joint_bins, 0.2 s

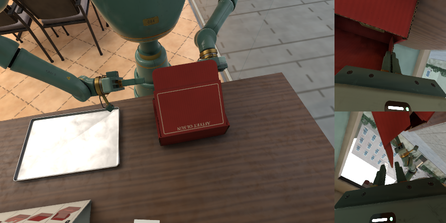R joints 65 46 -130 95 -116 -63 150, 330 -99 1007, 19 98 2, -63 14 -76, 26. L joints -2 34 -47 108 -33 -50 97, 407 171 929, 90 -11 -42, 9 99 -7, 2. Torso joints 487. Base. Camera 750 -112 1482, -49 11 -86, 31 95 -5

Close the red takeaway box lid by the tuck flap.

134 125 124 126 121 128 131 59 128 128 128 128 128 128 128 10 128 128 128 128
